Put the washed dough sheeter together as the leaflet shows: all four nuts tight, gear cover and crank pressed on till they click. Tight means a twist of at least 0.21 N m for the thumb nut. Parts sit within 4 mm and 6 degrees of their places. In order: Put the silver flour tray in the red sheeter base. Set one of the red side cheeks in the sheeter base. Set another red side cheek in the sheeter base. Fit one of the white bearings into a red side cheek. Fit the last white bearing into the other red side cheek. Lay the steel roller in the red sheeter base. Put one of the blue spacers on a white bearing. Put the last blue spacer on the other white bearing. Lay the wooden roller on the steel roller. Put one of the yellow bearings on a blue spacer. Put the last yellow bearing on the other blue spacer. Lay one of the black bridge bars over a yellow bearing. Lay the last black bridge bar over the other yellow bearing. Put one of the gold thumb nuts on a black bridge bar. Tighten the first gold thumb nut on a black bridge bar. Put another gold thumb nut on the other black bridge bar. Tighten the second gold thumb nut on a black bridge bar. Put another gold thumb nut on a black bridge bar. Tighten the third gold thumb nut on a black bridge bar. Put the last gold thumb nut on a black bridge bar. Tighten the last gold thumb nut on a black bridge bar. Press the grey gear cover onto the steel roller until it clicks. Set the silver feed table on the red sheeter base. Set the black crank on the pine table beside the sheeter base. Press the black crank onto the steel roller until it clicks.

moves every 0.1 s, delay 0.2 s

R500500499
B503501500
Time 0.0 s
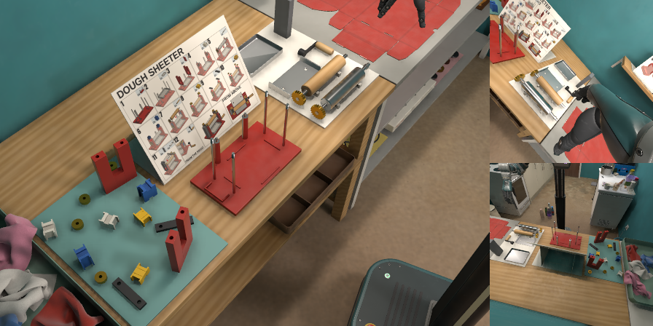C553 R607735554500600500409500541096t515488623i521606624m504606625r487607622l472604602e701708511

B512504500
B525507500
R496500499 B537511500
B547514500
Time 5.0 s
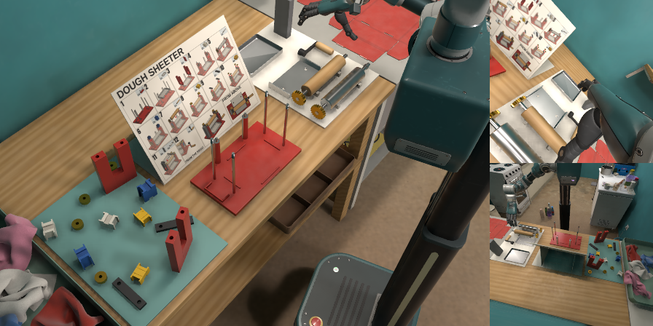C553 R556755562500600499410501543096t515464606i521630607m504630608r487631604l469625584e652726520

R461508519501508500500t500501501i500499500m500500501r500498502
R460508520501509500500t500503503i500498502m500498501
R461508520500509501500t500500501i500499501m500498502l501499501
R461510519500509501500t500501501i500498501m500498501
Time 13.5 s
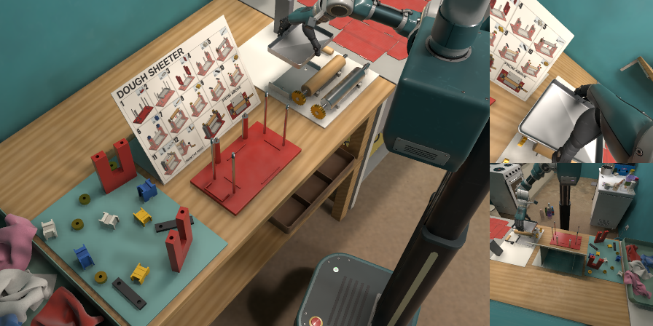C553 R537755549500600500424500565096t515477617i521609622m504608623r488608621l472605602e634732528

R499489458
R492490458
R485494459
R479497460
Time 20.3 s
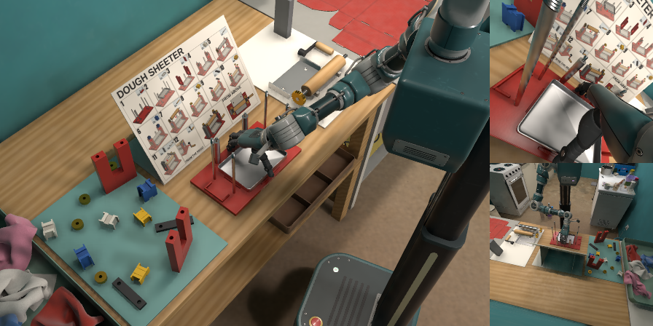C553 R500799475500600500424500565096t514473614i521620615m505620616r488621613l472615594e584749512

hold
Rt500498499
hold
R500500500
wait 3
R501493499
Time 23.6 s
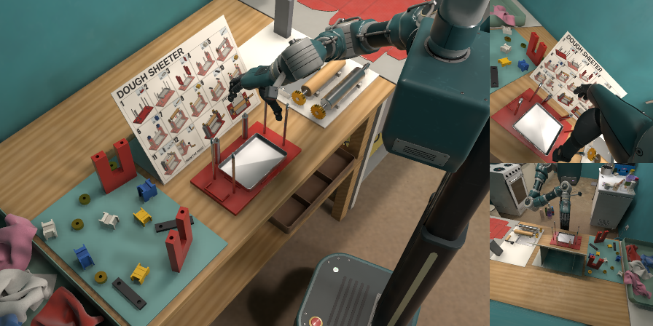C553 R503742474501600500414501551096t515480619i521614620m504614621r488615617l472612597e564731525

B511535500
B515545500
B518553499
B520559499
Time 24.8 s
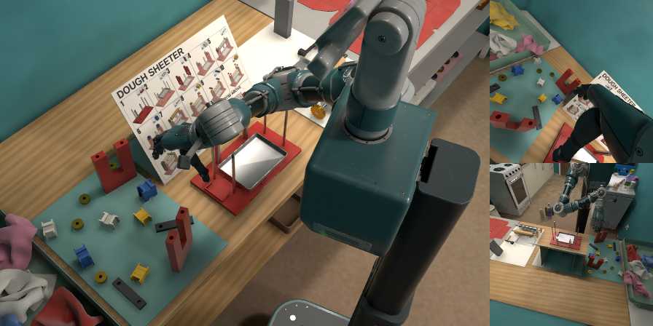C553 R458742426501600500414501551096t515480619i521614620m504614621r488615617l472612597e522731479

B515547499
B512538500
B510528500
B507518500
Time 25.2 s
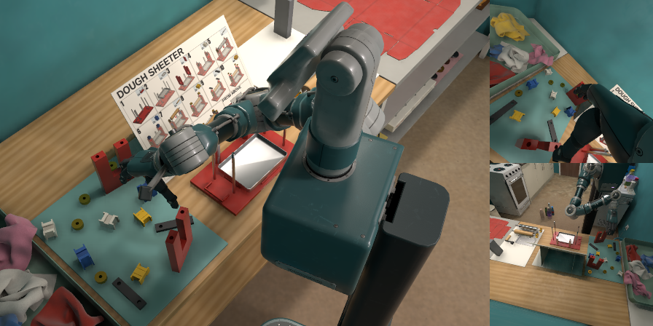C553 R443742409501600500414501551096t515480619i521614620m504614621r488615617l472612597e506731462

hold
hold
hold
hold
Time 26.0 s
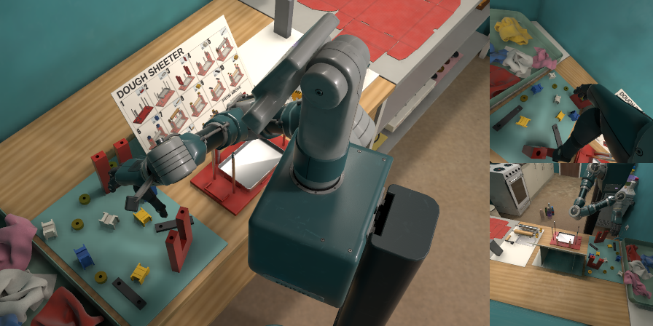C553 R439742405501600500414501551096t515480619i521614620m504614621r488615617l472612597e500731455

hold
hold
Ri501499501r500498501
Rt500503502i501496503m501498502r500477503l500492505
Rt500507504i502494504m502495503r500441489l503462510
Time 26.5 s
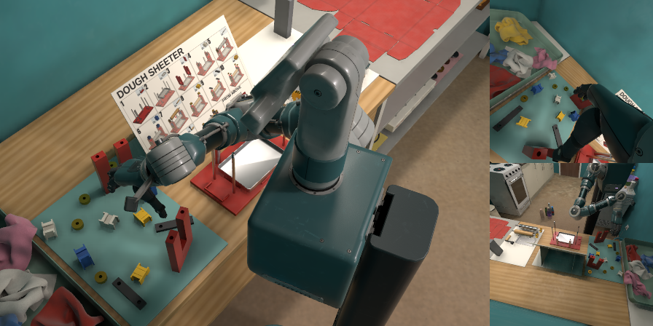C553 R439742405500600500414501551096t515480619i521614620m504614621r488615617l472612597e500731455

Ri502493504m502493504r502434464l506434491
Rt500505502m502494503r503455449l506440462
Rr502484463l505469455
hold
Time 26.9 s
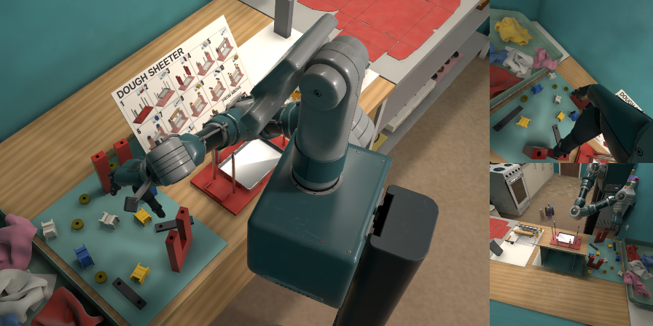C553 R439742405501600500414501551096t515485622i523608623m506610624r488556605l474570606e500731455

Rr500500495
Rl500501497
hold
hold
hold
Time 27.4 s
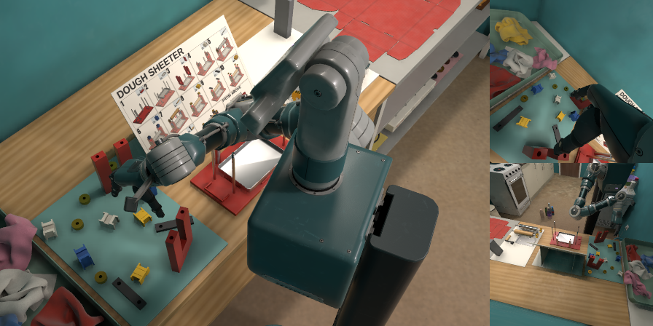C553 R439742405501600500414501551096t515488623i523604625m507606626r490540566l478539560e500731455

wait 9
Rt500503501i500499500m500497500
R504502499500499500500t500502501m500498500
R509505500500497500500t500506501i500498500m500498499
R513509502500495500500i500499500m500496500
R516512503500494500500t500504501i501504499m500499500
R519515504500493500500t500510502i500501500m500495501r500500498l501500499
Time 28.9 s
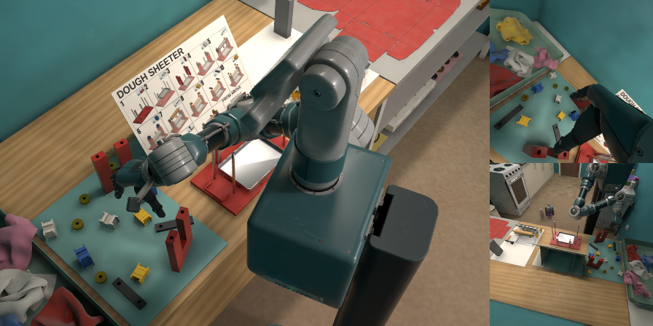C553 R440743405500600500413501550096t515491624i523599626m507604625r490540566l478540560e502731456

R522517504500492500500t500506500i501502498m500495500r500500499l501500500
R523518505500492500500t500508499i500494499m500490500
R524518506501492500500t500507499i500494499m500489500r500500501
R522519505500492500500t500508500i500495499m500488500
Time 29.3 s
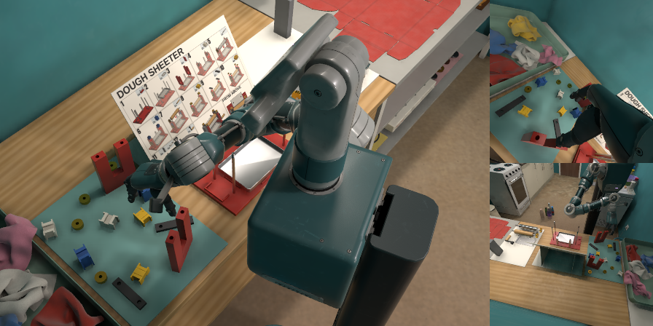C553 R448749407501600500409501541083t515501625i523598627m507599626r490540565l479540559e513732462

R520521504500492500500t500505500i500493499m500489500
R515523503500494500500t500504500i500490500m500495500
R511524502t500503500i500490500m500495500
R505524501500499500500t500504500i500496500e518496504
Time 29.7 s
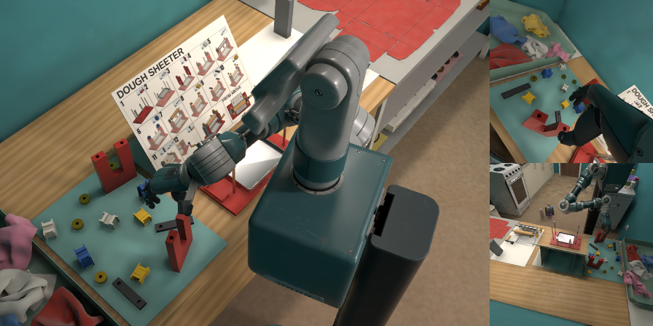C553 R456757410501600500405501531064t515509625i523590626m507585626r490540566l479540560e527730468

R503522500i500496500m500496500e513498502
R501517500t500504500e509499501
R500513499t500504499i500497499m500497499r500500499e506501500
R499506499500500501500t501511499i500494499m500494499r500500497l500500498e504500501
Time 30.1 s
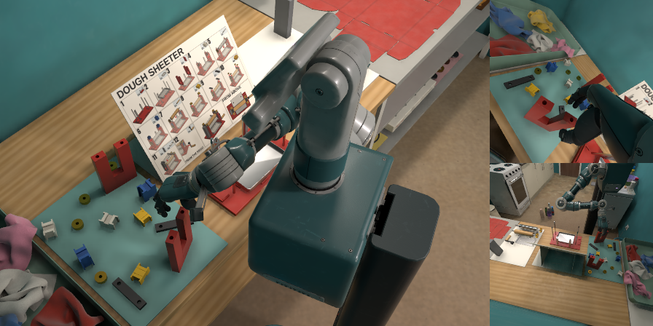C553 R459766411501600500404501528053t515513624i523581626m507580626r490540566l479540560e535729469

Rt500501500i500499500m500499500r500499500l500499500
Rt500497500i500501500m500502500r500500501
Rl500500501
R501500499t500498500m500502500
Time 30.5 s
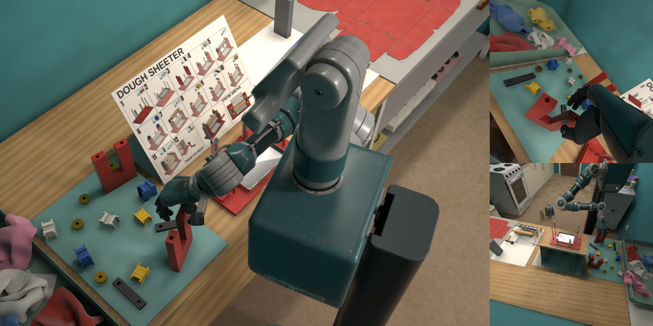C553 R459770411500600500404500528041t515520624i523576625m507575625r490540565l479540558e536730469

Rt500505500i500496500m500496500
hold
Ri500496500m500495500
Rt500504500i500496500m500496500
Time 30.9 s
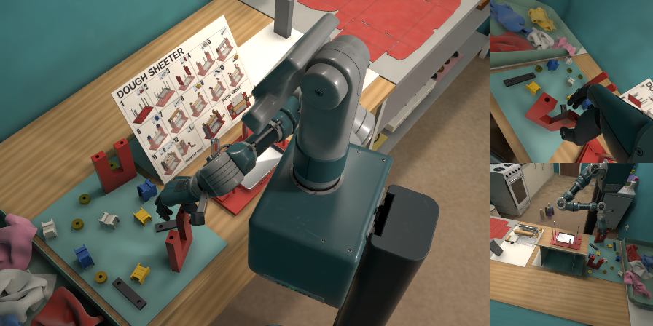C553 R459770412500600500404500528043t515518624i523576625m507576625r490540566l479539559e536729469

Ri500496500m500496500
Rt500503500i500496500m500496500
Rt500503500i500496500m500496500
Rt500503500i500496500m500496500
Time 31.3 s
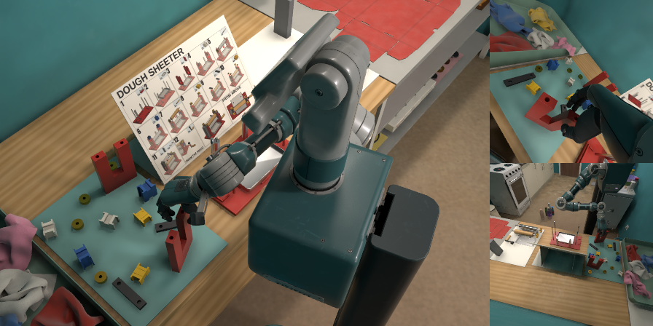C553 R459770412500600500404500528033t515522624i523571625m507570625r490540566l479539559e536729469

Rt500503500i500496500m500496500
Rt500503500i500496500m500496500
Rt500503500i500496500m500496500
Rt500504500i500496500m500496500
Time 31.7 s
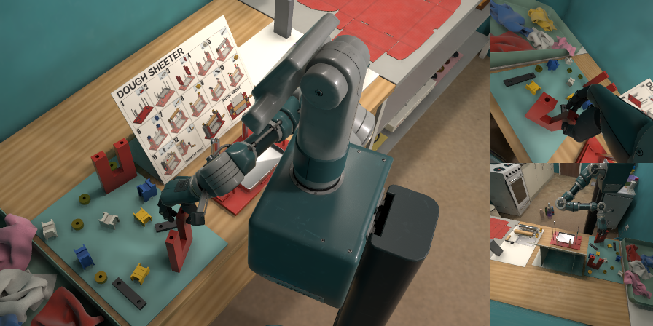C553 R459770412500600500404500528025t515526624i523566625m506565625r490540566l479539559e536729469

Rt500504500i500496500m500495500
Rt500499500i500496500m500495500
Ri500496500m500501500
Rt500508498i500498499m500497498
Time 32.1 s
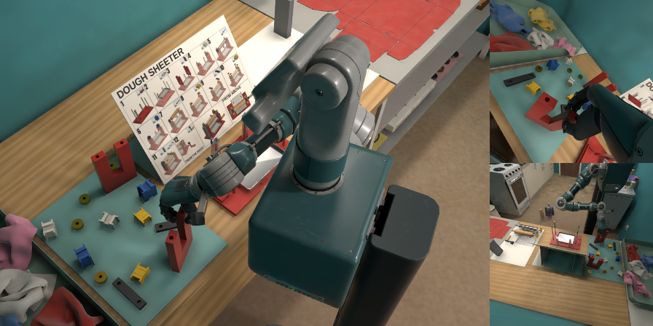C553 R459770411500600500404500528018t515528624i523561625m507561625r490540566l479539559e536729469

Rt502523493i499494497m499492496r500500497l500500498
Rt503533487i498487494m499485493l501500497
Rt504534486i497484494m499483492r500500497
Ri497484494r500500497l501501497
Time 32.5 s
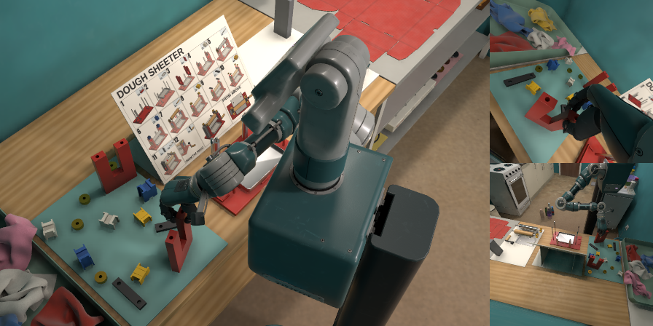C553 R459770411500600500404500528015t515530624i524560625m506560625r490540565l478539558e536729469

Rr500500497
Rr500500497l500500498
Rr500500497l500500498
R500499498
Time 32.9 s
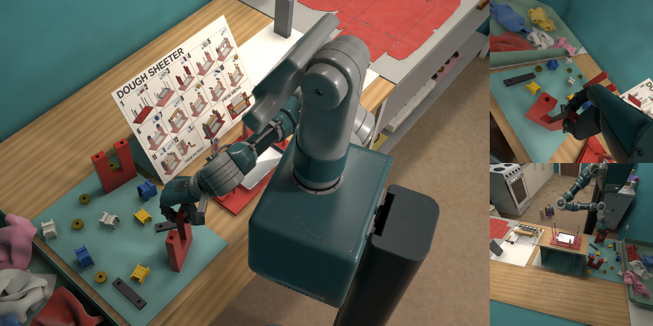C553 R459770412500600500404500528014t516531624i523559625m508559625r490540561l479540555e536729469

R500498498r500501498l500501498
R500495497
R500492498
R500489498r500501499l500501499
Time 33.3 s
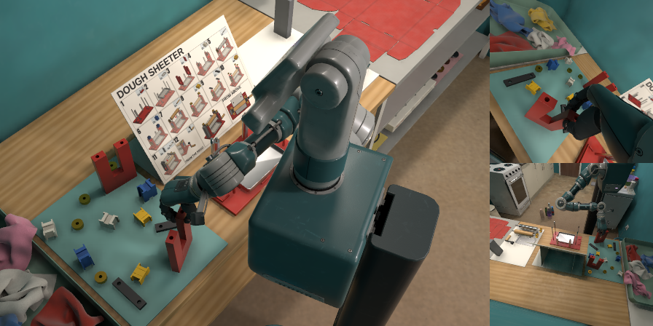C553 R459770411500600500404500528014t516531624i523559625m508560625r490540558l479541553e536730469

R500488499
R500486499
R500487499r499501499l500500499
R501490498
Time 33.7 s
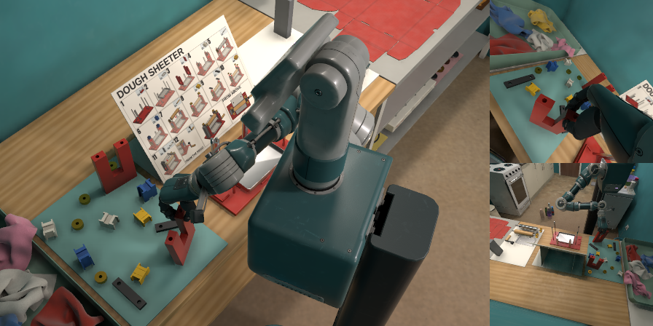C553 R459767411500600500404500528014t516531624i523560625m508560625r490541557l478542552e535729469

R501495498
hold
hold
R500499497
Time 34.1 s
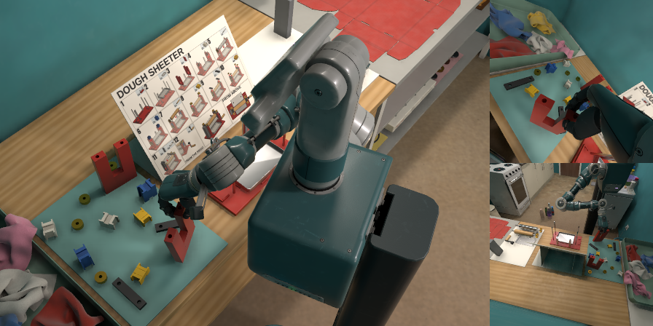C553 R459764411500600500404500528014t516531624i523559625m508559625r490542556l478542551e534729469

R499500496
R499501493
R499501492
R499502490
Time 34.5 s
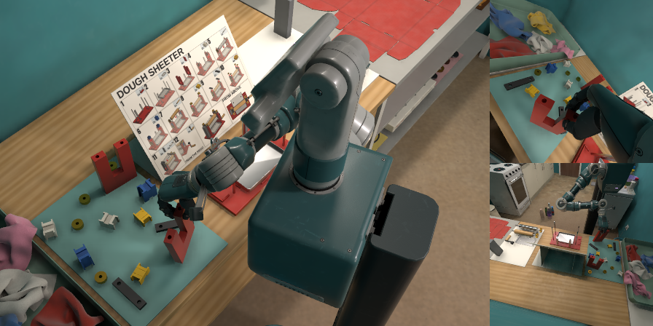C553 R459764411500600500404500528014t516531624i523559625m508559625r490542556l478542551e534729469

R498503490
R498503491i498485494m497483491r500501499
R498503493
R500503498
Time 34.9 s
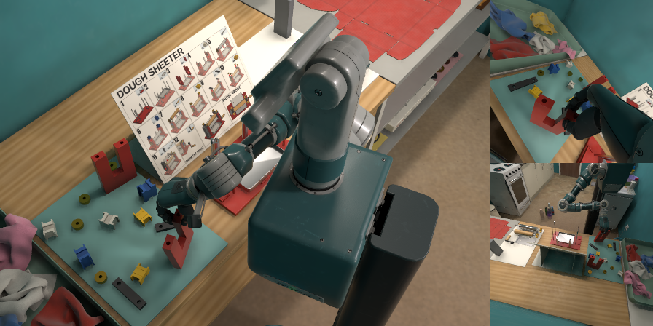C553 R458766407500600500404500528014t516531624i523559625m509559625r490542556l478542551e532732466

R502503503
R504503507
R504503508
R503503507
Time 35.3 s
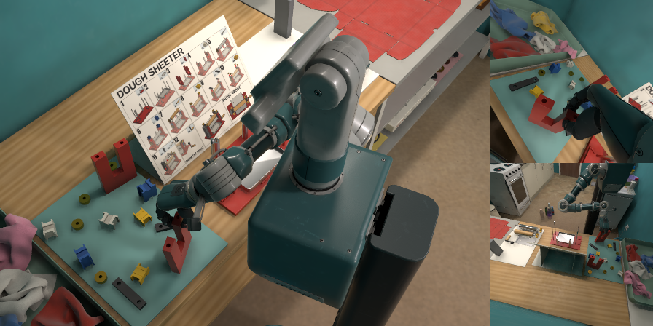C553 R458768408500600500404500528014t516530624i524559625m510559625r490543556l478542551e532733466

R502502506t504533485i498486494m495482490
R502501504
R501500502
Rm502486493
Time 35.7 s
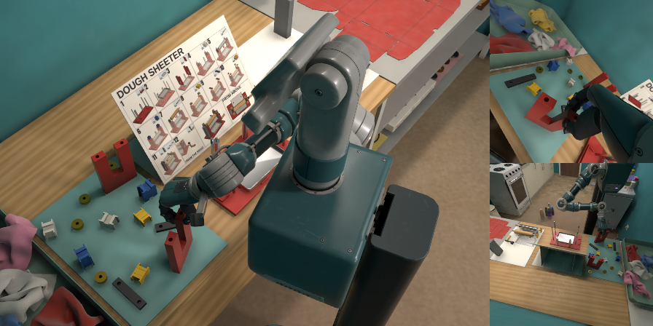C553 R459769411500600500404500528014t516530624i524559625m507559625r490543556l478542551e536730468

R500499500
hold
Rt501533486m502485493
hold
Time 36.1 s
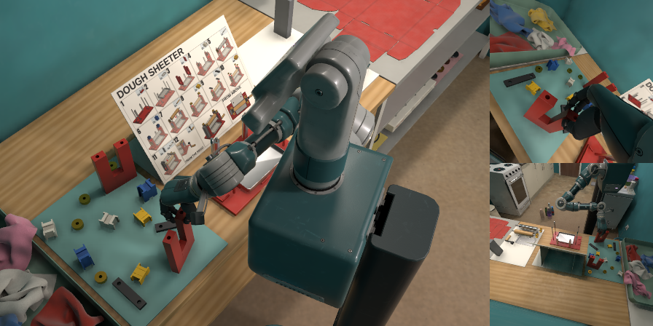C553 R459769412500600500404500528014t518531624i525560625m503559625r490543556l478542551e536730468

R502500498
R503500498
R504500497
R503500497t499533485m500484492
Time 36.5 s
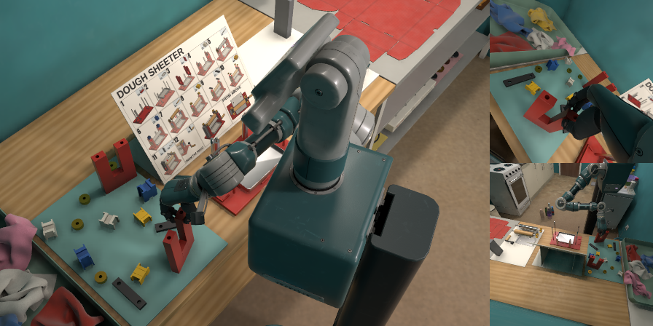C553 R459769412500600500404500528014t518531624i525560625m506559625r490543556l478542551e537730468

R503500497
hold
R501500498
hold
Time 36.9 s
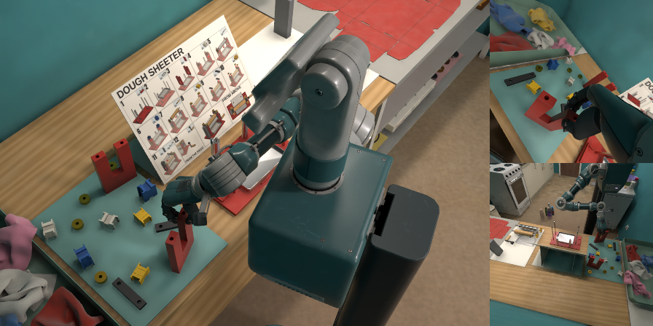C553 R460769411500600500404500528014t518530624i525560625m508559625r490543556l478542551e537730468

hold
R501498499500500500500
hold
hold
R500498498
R501498499
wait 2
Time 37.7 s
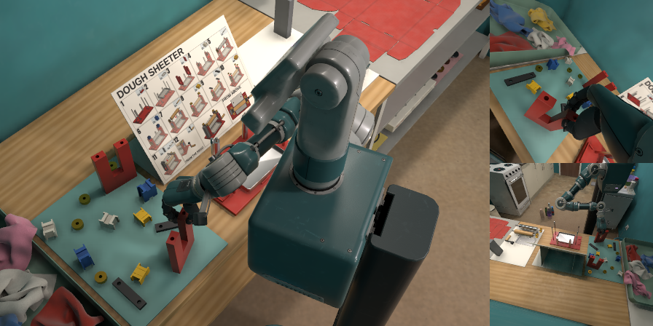C553 R460769411500600500404500528014t518530624i525559625m509559625r490543556l478542551e538730468

R500498498
hold
R500500498t499517494i498493497m498492496
Rt501500500i500499500m500499500
Rt500499500i500501500m500501500
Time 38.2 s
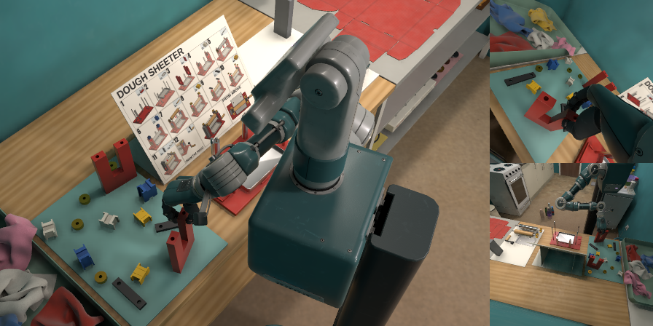C553 R460769411500600500404500528014t517530624i525559625m509559625r490543556l478542551e538730468

Rt500499500i500502500m501502500
Rt500499500i500503500m500502500
Rt500498500i500503500m500502500
Rt499494500i500508501m500510500r500499504l500499503
Rt499489500i499513501m499514500
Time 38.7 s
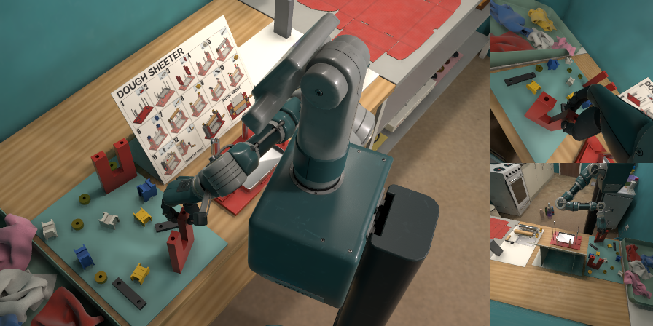C553 R460769411500600500404500528019t517528624i525561625m509561625r490543556l478542551e538730468

Rt498489500i499514500m498515500r500498507l501498506
Rl501499503
Rr500501503
Rr500500502l500500502
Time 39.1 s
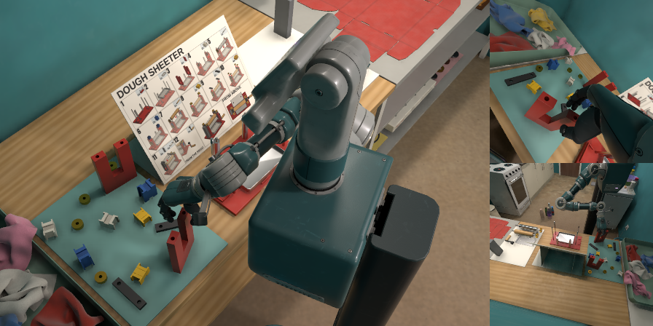C553 R460769411500600500404500528038t516520625i524573626m508573625r490542559l478541553e538730468

Rr500500502
Rr500499503
Rr500499501l500500502
Rr500499501
Rl501500501
hold
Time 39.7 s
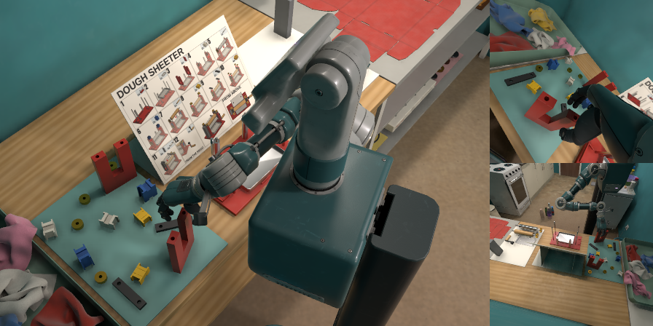C553 R460769411500600500404500528050t515514625i524579625m507580625r490540566l478539559e538730468

hold
R501493497
R500486496500499500500
R499479495
R499477495501497499500
R500482495501491499500
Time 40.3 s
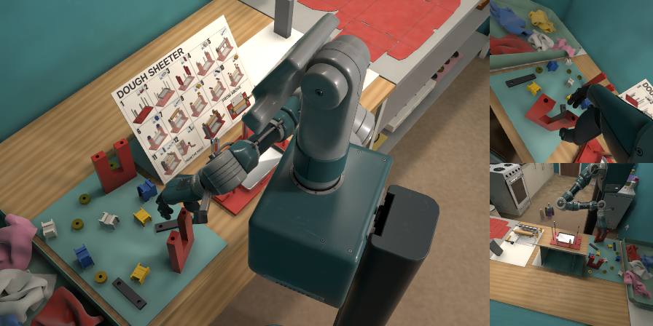C553 R460766411500600500404500528050t515514625i524579625m507580625r490540566l479539559e537730469

R499490496500485500500t500502500m499499500
R500497496500482500500t500501500
R500498495500481500500m500499500
R500499493500481500500
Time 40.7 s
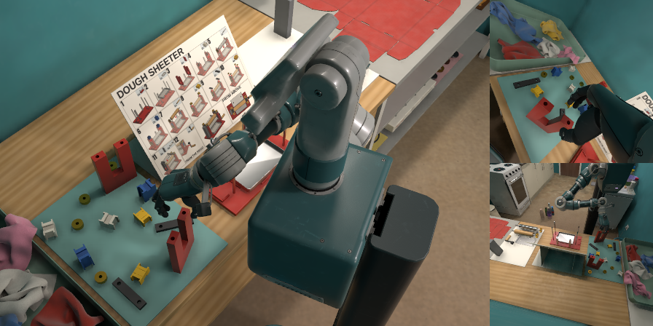C553 R460760409500600500401500514049t515515625i524579625m506579625r490540566l479539559e534727471

R499500493499482500500t500501500
R498500493500482500500t499500500i500499500
R498500493500482500500t500501500
R498499492500481500500e499485509
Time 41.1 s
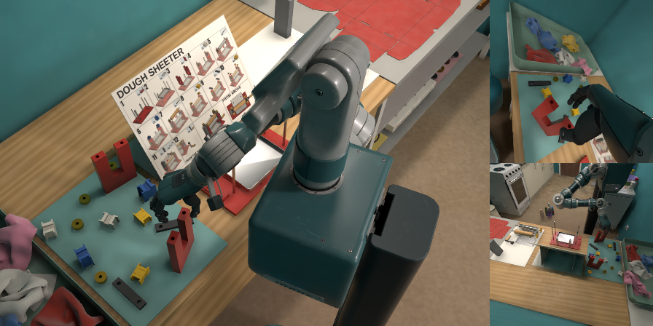C553 R460760407501600500401501488048t515515625i524579625m507579625r490540566l479539559e536722474

R498499492499481500500
R498499492500481500500m500499500
R499499492500482500500t500501500
R498499492500482500500t500500499i500499500
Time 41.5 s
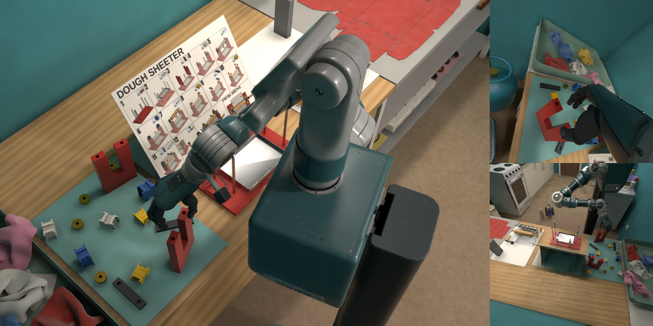C553 R459760405500600500406501465048t515516625i524578625m507579625r490540566l479539559e535717477

R498499493499482500500t500500499
R498500492499481500500t500499500
R499500492500481500500t500500501
R498500492500481500500m500499500
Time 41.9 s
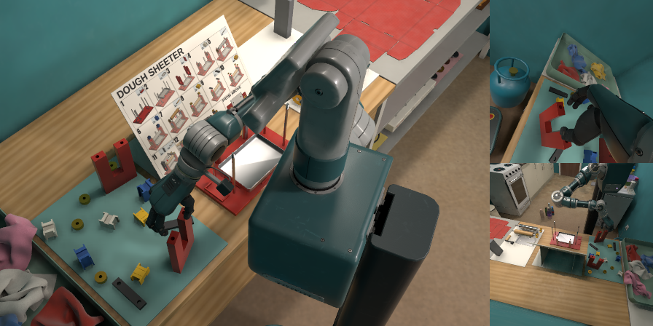C553 R458760402501600500420500440046t515516624i524577625m506578625r490540566l479539559e532714478

R498499493500482500500
R499500492500482500500t500501500
R499500492500482500500
R499499493500481500500i500499500
